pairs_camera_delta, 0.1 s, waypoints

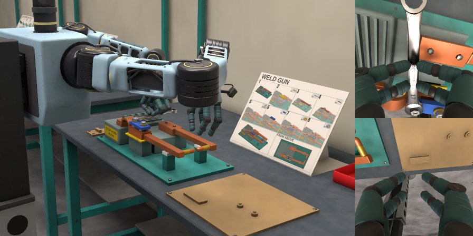R 70 31 1405, -17 97 19, 46 25 -85, 25, tips 19 -21 131, 19 21 132, -19 20 131, -19 -20 131. L -82 -4 1853, -1 96 27, 70 20 -68, 7, tips 19 11 109, 19 -12 110, -19 -13 109, -19 11 109. Base. Camera 611, 1 -96 -27

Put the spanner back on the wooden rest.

R: position x=+0 y=+0 z=+0 rotation rx=-0.1 ry=+0.3 rz=+0.0 grip=+1 thumb thumb_x=+0 thumb_y=+0 thumb_z=+0 index index_x=+0 index_y=+0 index_z=+0 middle middle_x=+0 middle_y=+0 middle_z=+0 ring ring_x=+0 ring_y=+1 ring_z=+0 | L: position x=+2 y=-3 z=+3 rotation rx=-0.1 ry=-0.1 rz=+0.1 grip=-7 thumb thumb_x=+0 thumb_y=-6 thumb_z=-5 index index_x=+0 index_y=+11 index_z=-8 middle middle_x=+0 middle_y=+9 middle_z=-6 ring ring_x=+0 ring_y=-9 ring_z=-6 | base forward=+0 left=+0 turn_left=-0.1
